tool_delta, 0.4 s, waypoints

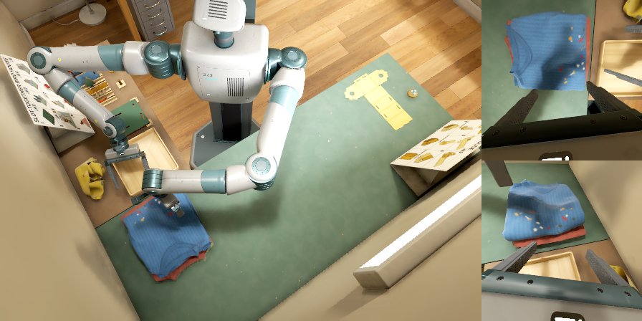R -449 1341 405, 15 74 -65, -97 0 -23, 128. L -265 1241 300, 0 100 0, -66 0 75, 126. Base. Camera 1452, 1 94 35, 100 -1 0

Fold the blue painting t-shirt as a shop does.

R501501501501501502497 L500500500500500500500 B500500500
